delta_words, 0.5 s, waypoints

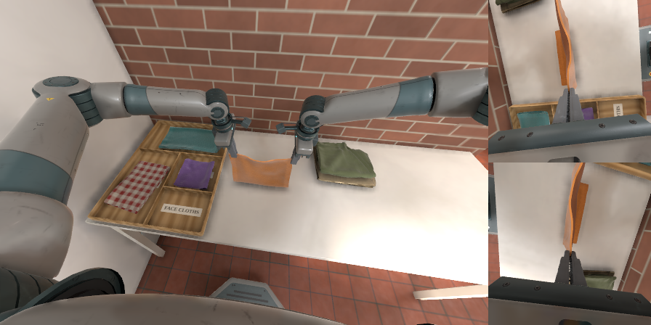R 203 545 465, 2 99 15, 14 -15 98, 3. L -42 543 499, 16 98 13, -14 15 -98, 3. Base. Head 8 50. Camera 1575, 0 77 64, 100 0 0

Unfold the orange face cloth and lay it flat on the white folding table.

R left 11 down 65 near 67 tipaway 3 open 3 L left 7 down 66 near 68 tipaway 3 tipright 1 close 3 B500500500
